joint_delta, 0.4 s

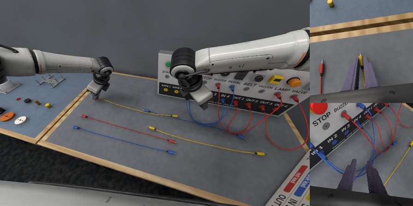R joints 106 18 -109 103 -97 101 -35, 472 -164 142, 25 -49 -84, -89 -45 0, 27. L joints 98 35 -124 77 -104 81 -53, 558 400 38, 7 54 -84, 99 -14 -1, 12. Torso joints 382. Base. Head 6 50. Camera 147 8 507, 65 7 -76, 10 -99 0

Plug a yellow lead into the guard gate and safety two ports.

R449296475235571496558500 L499499500499500500500488 B500500500
